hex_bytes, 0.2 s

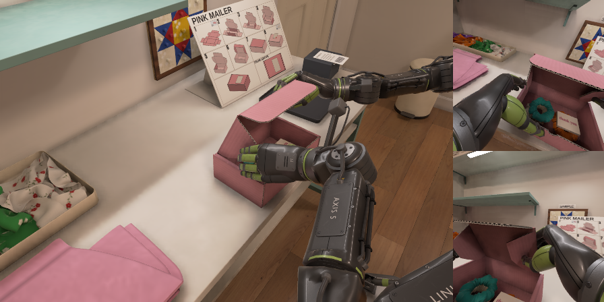R 143 447 735, -80 53 -29, -60 -63 49, 11, tips 15 35 124, 21 62 126, 4 60 125, -12 66 121, -28 58 109. L 99 473 553, -1 67 74, 100 6 -5, 96, tips 15 13 123, 21 -108 123, 4 -106 125, -13 -107 122, -28 -104 102. Base. Camera 596, 0 64 77, 100 0 0

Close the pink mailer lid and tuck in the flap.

7FC7ED8047F37FF7F3FFF7FD80180080380F8038008008008008008008008008007E8807801804808807000800800800800800800800800800800800800800800800800800800
